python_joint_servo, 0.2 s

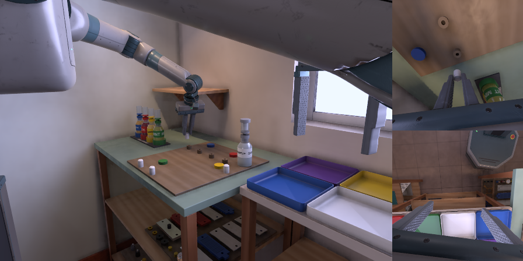R joints 54 51 -47 115 -105 111 -128, 540 -325 252, 0 0 -100, 0 100 0, 128. L joints 84 52 -117 91 66 -74 137, 601 489 85, 3 39 -92, -100 5 -1, 20. Torso joints 834. Base. Camera 133 -619 374, 41 88 -23, 90 -43 -3
right.servo_j([0.951, 0.891, -0.818, 1.998, -1.829, 1.935, -2.227])
right.gripper.move(0.128)
left.servo_j([1.463, 0.899, -2.036, 1.595, 1.149, -1.296, 2.398])
left.gripper.move(0.020)
torso.move(0.834)
base.move(0.000, 0.000, 0.000)

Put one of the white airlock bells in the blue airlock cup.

right.servo_j([0.951, 0.890, -0.819, 1.997, -1.831, 1.934, -2.228])
left.servo_j([1.523, 1.062, -2.083, 1.858, 1.066, -1.331, 2.418])
left.gripper.move(0.017)
